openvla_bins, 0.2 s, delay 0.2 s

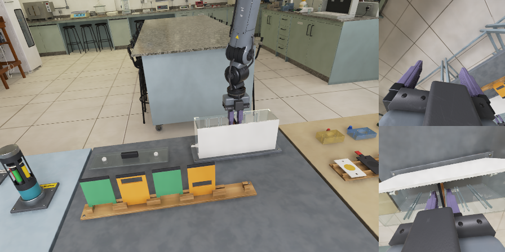R 187 -13 957, 7 86 50, -99 12 -7, 24. L 237 243 117, 6 86 50, -70 -32 64, 94. Base. Camera 1415, -7 -86 -50

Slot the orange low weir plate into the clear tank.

126 112 117 128 128 128 66 128 128 128 128 128 128 255 128 128 128
